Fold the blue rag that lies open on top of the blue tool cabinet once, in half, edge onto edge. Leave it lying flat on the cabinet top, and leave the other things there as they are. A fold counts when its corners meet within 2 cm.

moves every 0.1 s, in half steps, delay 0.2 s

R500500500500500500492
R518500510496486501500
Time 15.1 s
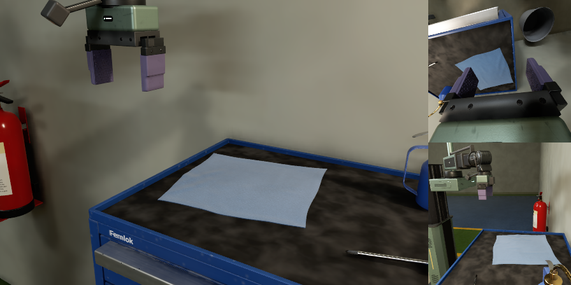C518 R467525399500600500416500555094e443476394

R545500526489466505484
R564500538484454507500
R567498541484452507492
R566496539484450504500
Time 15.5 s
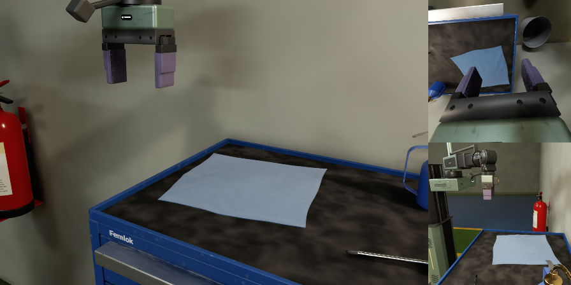C518 R476525404497600492406500535078e453476401

R566496539483450503491
R564494541483452500500
R564494541483452497492
R564492544482450495500
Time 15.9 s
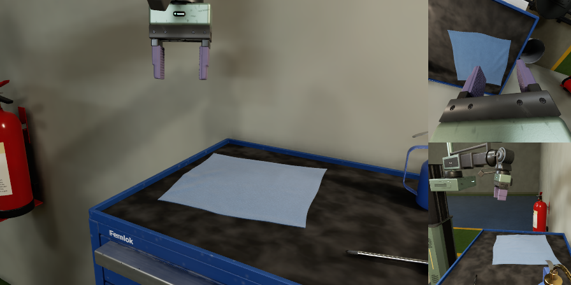C518 R492524414501597477400500492054e467476415

R564492544483450494492
R564490544485452493500
R564490544485452493492
R564488546485450490500
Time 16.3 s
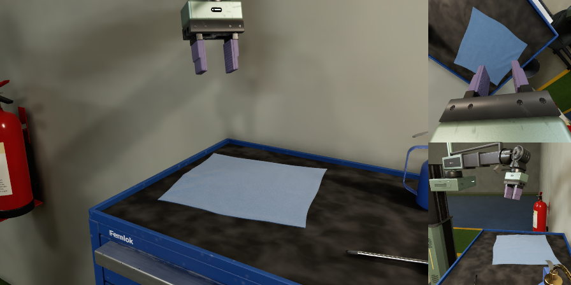C518 R507522423516593468411500455038e476476428

R563488545486450488492
R563486545489450486500
R563486545490450484491
R560484545490452484500
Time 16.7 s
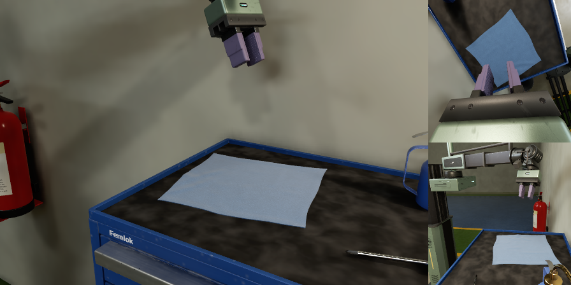C518 R520520432533589468431499428029e481476438

R560484545492452483500
R543486533496464487500
R518494513499484493500
hold
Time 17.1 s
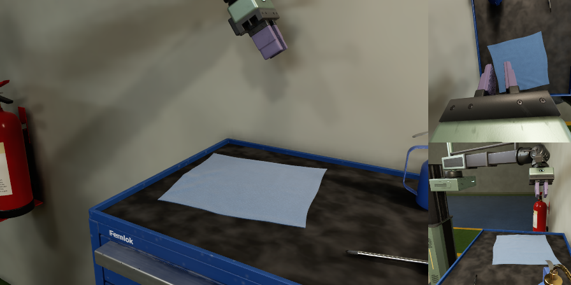C518 R532517441551583476458500409020e485476442

hold
hold
R500502500
R500510500e500510500
R500522500e500522500
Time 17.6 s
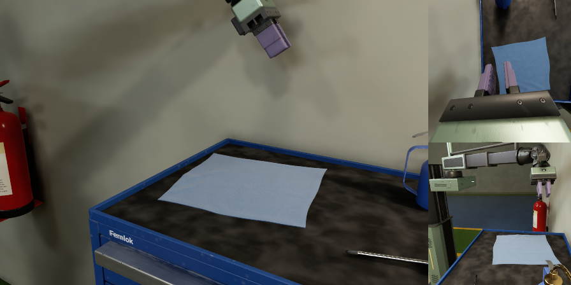C518 R533516441553582477460500408020e485477442

R500532500e500532500
R500542500e501538501
R500550500e503542500
R500558500e507544499
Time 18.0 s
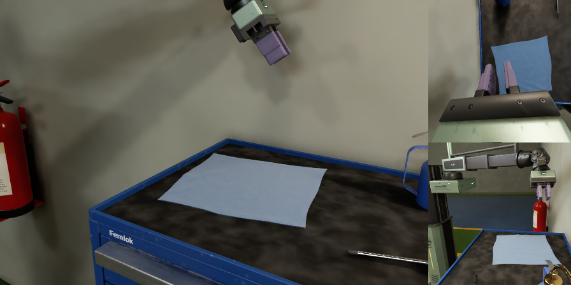C518 R533522442553582477460500408020e485483442

R500556500e504542499
R500552500e501542501
R500552500e500542500
R500552500e501542501
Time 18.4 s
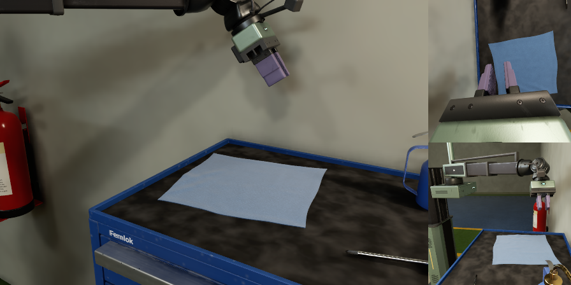C518 R533533441551583478460500408020e485493442

R500552500e500542500
R500552500e500542500
R500554500e503542500
R500552500e501542501
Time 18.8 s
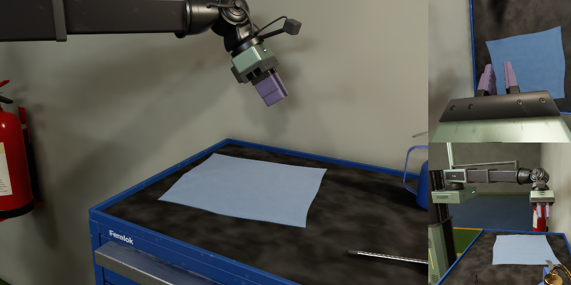C518 R533542441551583478460500408020e485503442

R500550500e500542500
R500552500e500542500
R500552500e501542501
R500552500e501542501
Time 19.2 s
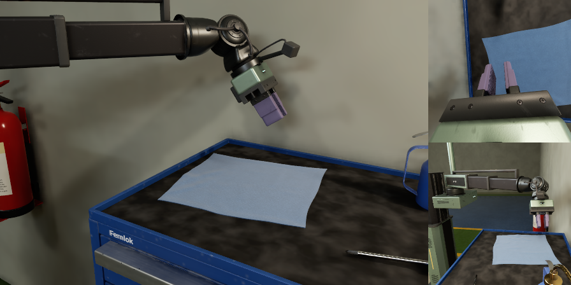C518 R533552441552583478460500408020e485513442

R500552500e501542501
R500552500e501542501
R500548500e499542501
R500538500e494542503
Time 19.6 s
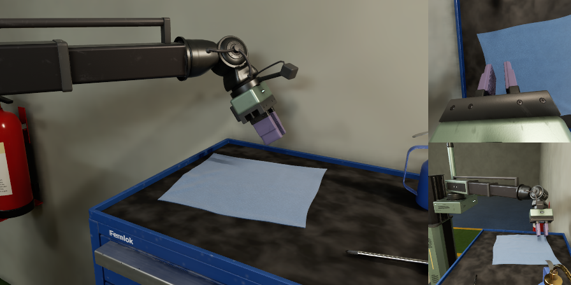C518 R533562441551583478460500408020e485523442

R500526500e497528503
R500510500
hold
hold
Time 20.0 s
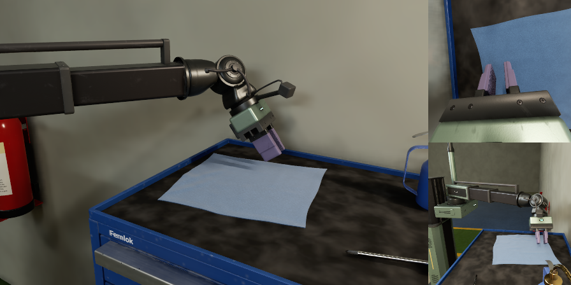C518 R533569441553582477460500408020e485530442

hold
R500510503503500509500
R501520504507500519500
R503522503509498521500
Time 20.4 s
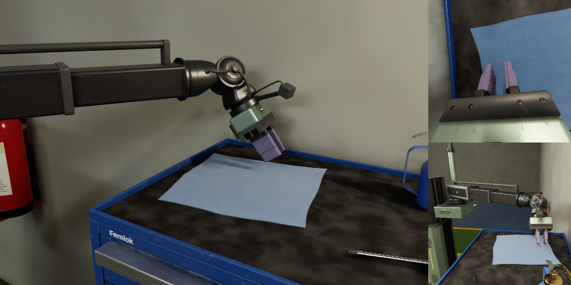C518 R533570442552582477460500408020e486529442

R501518504509498521500
R500516503508500523500
R501514504508500520500
R500508503505500511500
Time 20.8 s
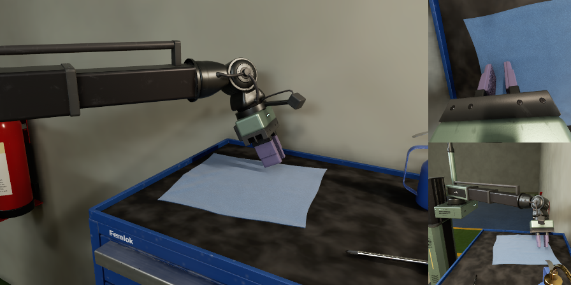C518 R533574443538591484461500408020e493529440

R500504500
hold
R500500500
hold
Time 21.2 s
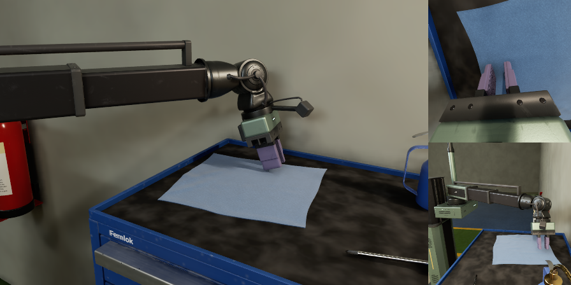C518 R533575443531594486461500408020e495530439

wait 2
R500500500500500503500
R500502500501500504500
R501502499503500506500
R500504500503500506500
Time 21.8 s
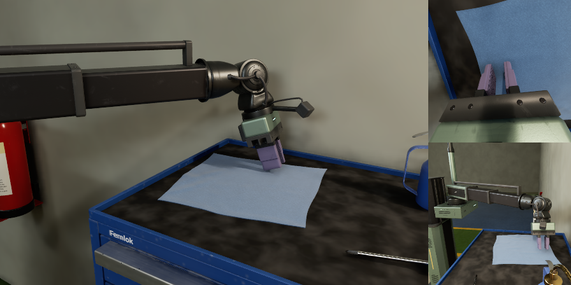C518 R533576443530595487461500408020e496529439

R500504500501500504500
R500504500501500504500
R500502500503500506500
R500500500500500500500
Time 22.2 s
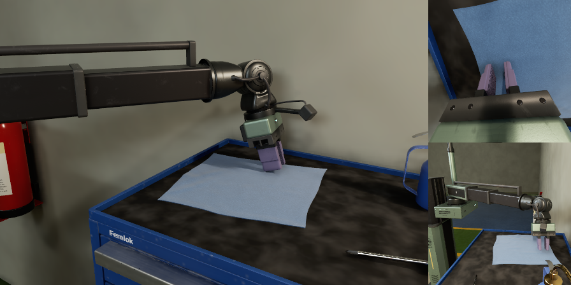C518 R533576443526596488461500408020e497530439

R500500500
hold
hold
hold
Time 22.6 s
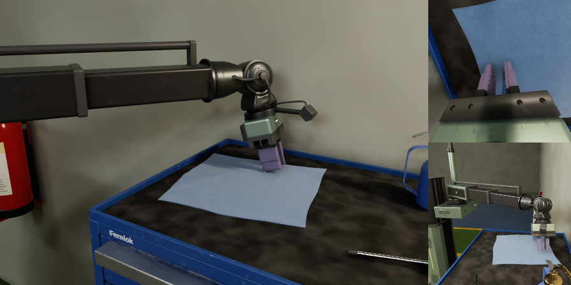C518 R533576443526596488461500408020e497530439

hold
R500502500500500503494
R500502500500500503490
hold
R501502499
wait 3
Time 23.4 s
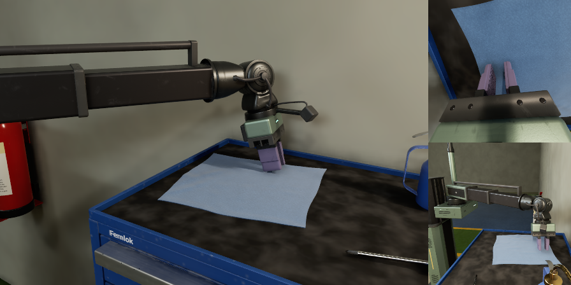C518 R533576443525596489461500408020e498530438

R501502499500500500497
hold
hold
R503502500499500499500
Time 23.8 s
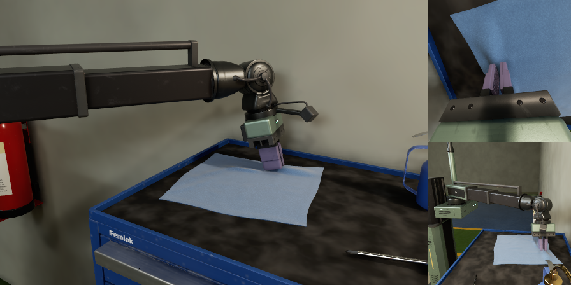C518 R533576443525596489460500408007e498530438

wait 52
R501498499510500490500
R500496497522502482500
R499492493529502484500
R497490491531500484495
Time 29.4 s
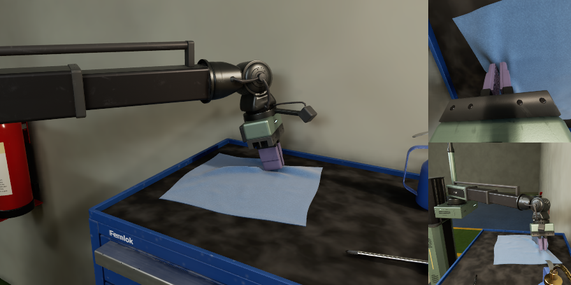C518 R533576442531595496460509409005e495530435

R496486487533500485500
R495482483533500488500
R491480476531500489500
R491482473524500491500
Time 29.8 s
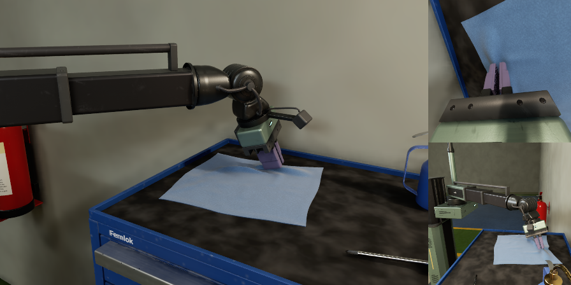C518 R532573440541589518462535414005e488530423

R495490486513500493500
R500498497
hold
hold
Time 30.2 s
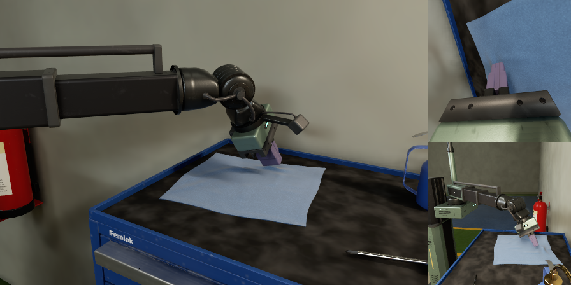C518 R531571436546584528464546419000e484530415

R501502504489504497512
R503504509477506494522
R504506513473506495500
R504506513473504498524
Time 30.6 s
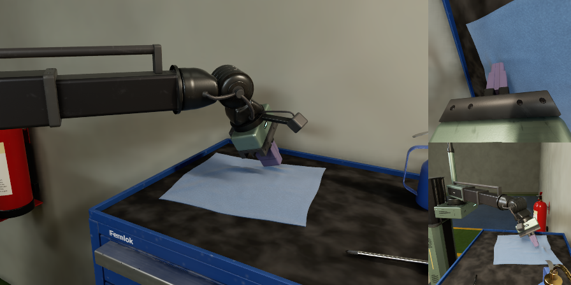C518 R531571437548585520463540416000e484530419

R505508514473502504500
R505510514474502508500
R505510517474500511500
R505510514476498515500
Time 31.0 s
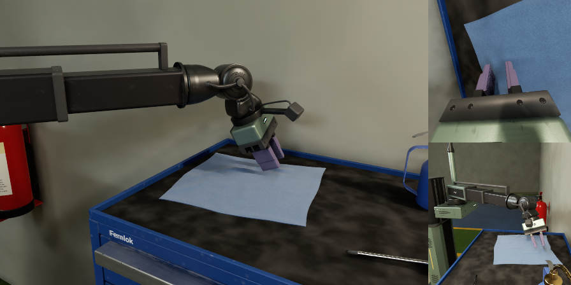C518 R532573440546589502461522411024e487530430

R505510514478498518500
R505508511481500518500
R503506509490500513500
hold
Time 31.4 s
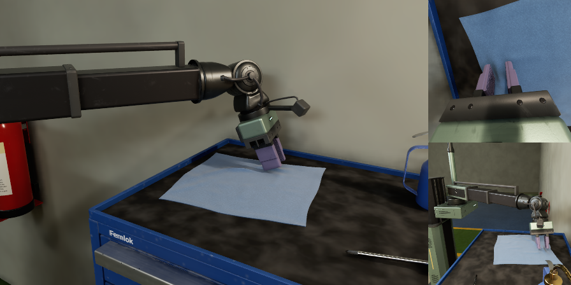C518 R534575443534593486460500408024e494530440

R500500500
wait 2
R500502500501500501500
R500504500503500506500
R501504499504500507500
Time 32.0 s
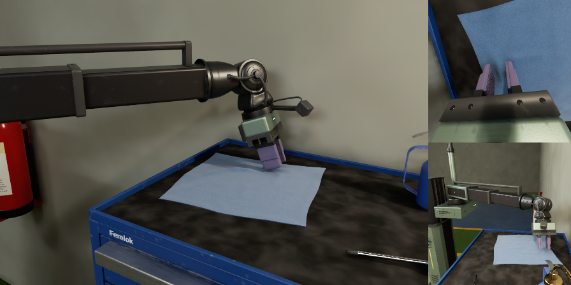C518 R533575444532594486460500408024e495530440

R501504499503500506500
hold
hold
R500500500501502501492
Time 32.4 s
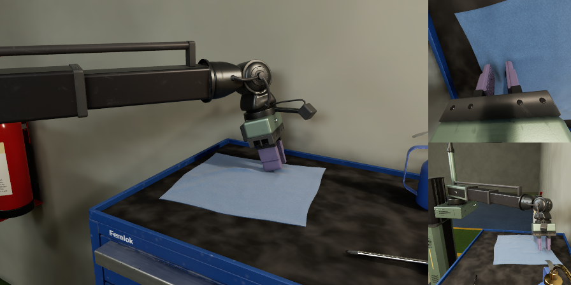C518 R534576444528595488461500408024e497530439

R500502500501502501490
R500502500500500500490
hold
R503500500500500500491
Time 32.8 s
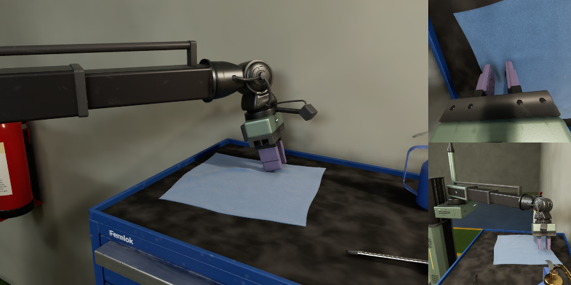C518 R534576443528595488460500408024e497530439

hold
hold
R500500500
hold
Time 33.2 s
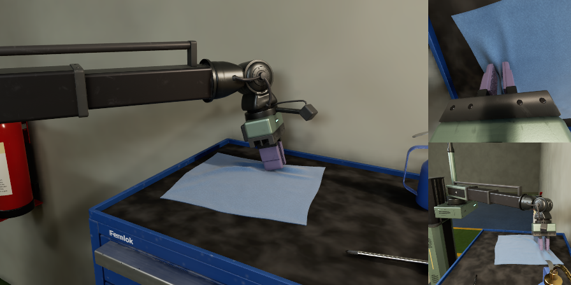C518 R534576443527595488460500408014e497530439

R500500500500500500495
hold
hold
hold
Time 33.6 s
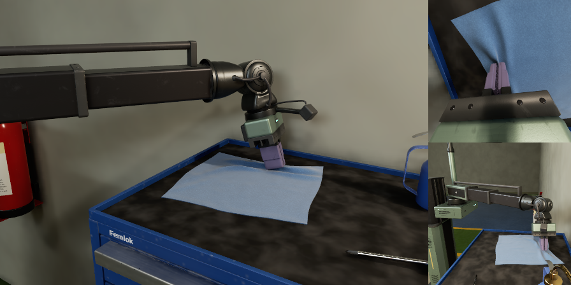C518 R534576443528595488460500408002e497530439

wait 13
R499498499510500490500
R499494496522500482500
R497492491529500484500
R497490491531500486500
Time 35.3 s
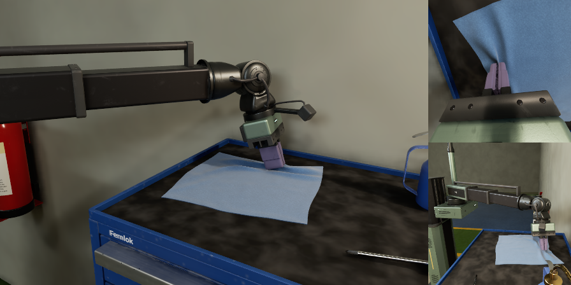C518 R533576443534594495460510409002e494530436

R496488490531500486500
R495486486531498489500
R492484477531498489500
R489480466531498489500
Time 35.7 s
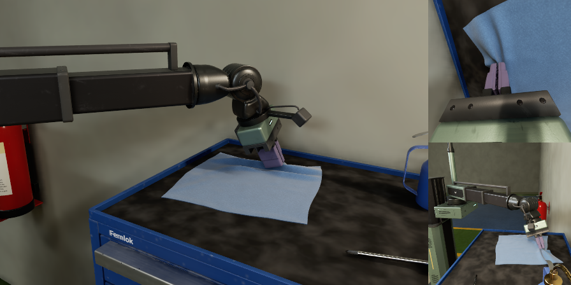C518 R532573441543589517463535414002e488530424

R484482454524498491500
R478486443516500493500
R476492437509500497500
R477496436
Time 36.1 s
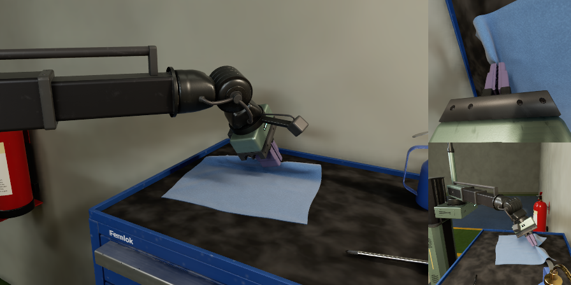C518 R528569429549581534466553422002e481530408

R479500435
R479500437
R481502446
R485502459
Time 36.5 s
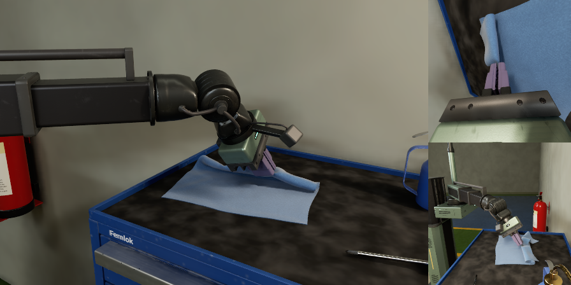C518 R523569417549580534467553422002e475530395

R492502477
hold
hold
hold
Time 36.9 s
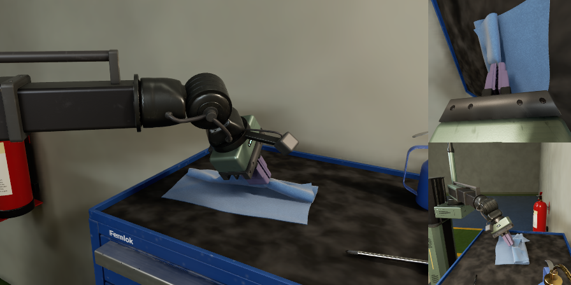C518 R521569411549581534466553422002e473530390

hold
R499498496
R496498490
R497500491
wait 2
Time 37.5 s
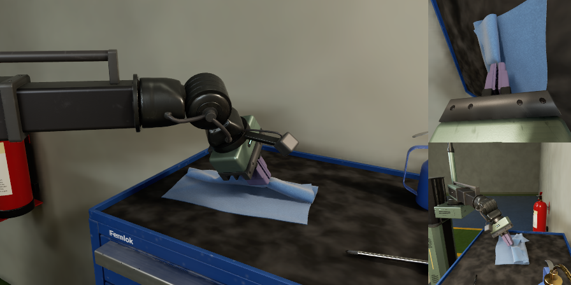C518 R521569409549581534466553422002e472530389

hold
hold
R500500500501500499514
hold
R500500500500500500500
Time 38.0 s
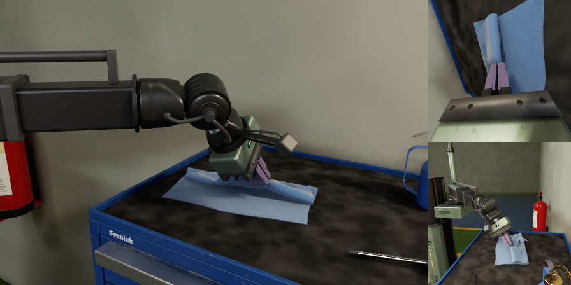C518 R521569409549580534467553422002e472530389

hold
hold
hold
hold
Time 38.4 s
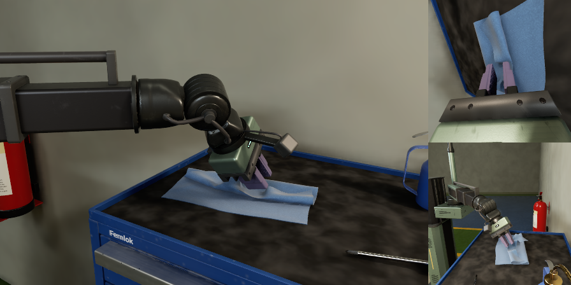C518 R521569409549580534467553422016e472530389

hold
hold
R496488496500508489500
R495476491502516476503
R493472493498518472500
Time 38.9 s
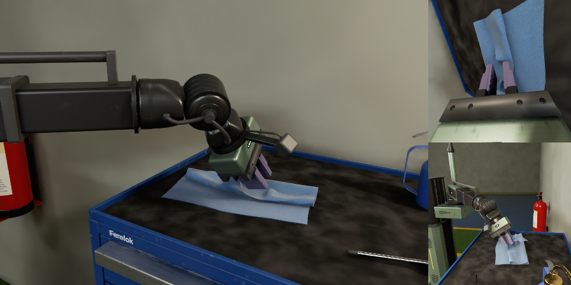C518 R521568409552579533466555423016e470530389

R496476496493518473500
R493484507486516477500
R490490518479514484500
R490498530470512492500
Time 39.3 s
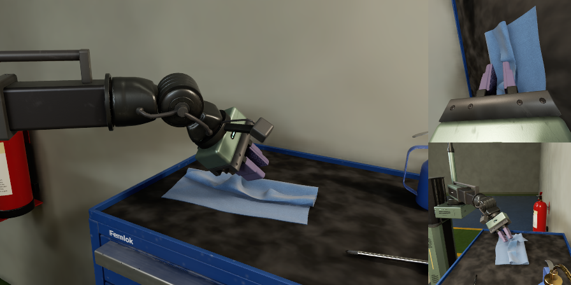C518 R519563409570568521467557424019e460530394

R489502535468508498500
R488504539467506501500
R485506542467504504500
R482506548467502506500
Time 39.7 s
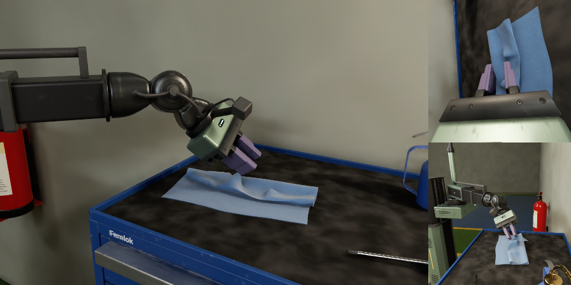C518 R517563416573569500464538415019e457530408

R482508553469500511500
R482516559474500519500
R482524562481498527503
R480528560488498531500
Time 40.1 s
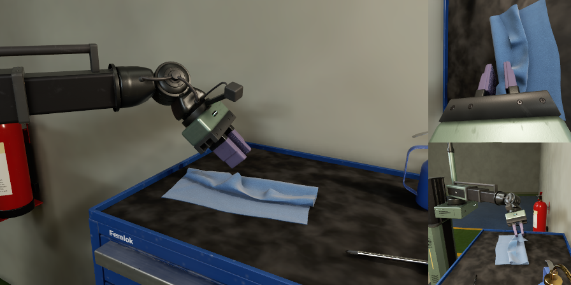C518 R513565428566573483461515409019e458530426

R482528553492498532500
R489518532495498521500
hold
hold
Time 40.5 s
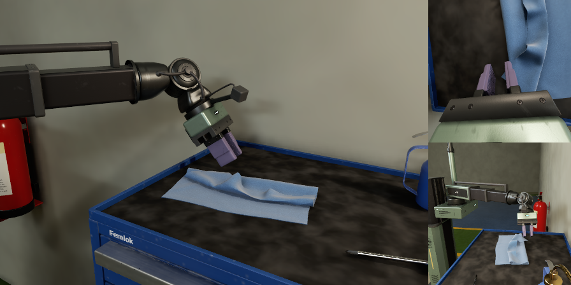C518 R510570439551583478461500408022e463530437

hold
hold
hold
R503508503504500507500
R504514504505500514500
